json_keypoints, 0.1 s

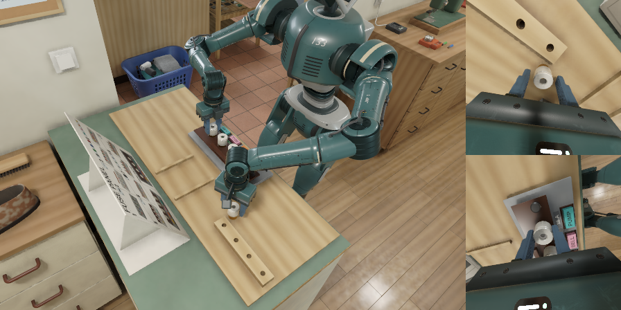R 408 -96 75, 0 0 -100, -100 7 0, 35. L 545 219 57, 0 0 -100, 39 -92 0, 51. Base. Camera 910 639 873, -44 -53 -73, -80 59 5
{"right": {"points": [407.7, -96.1, 194.6, 435.1, -98.0, 74.6, 380.6, -94.3, 74.5]}, "left": {"points": [544.9, 219.0, 176.9, 558.8, 185.8, 56.9, 530.7, 251.4, 56.8]}, "base": [0.0, 0.0, 0.000]}

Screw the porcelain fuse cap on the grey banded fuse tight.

{"right": {"points": [407.8, -96.2, 194.4, 442.8, -98.5, 74.5, 373.3, -93.8, 74.4]}, "left": {"points": [544.9, 219.0, 176.9, 552.7, 200.1, 56.9, 536.8, 237.1, 56.9]}, "base": [-0.1, 0.1, 0.000]}
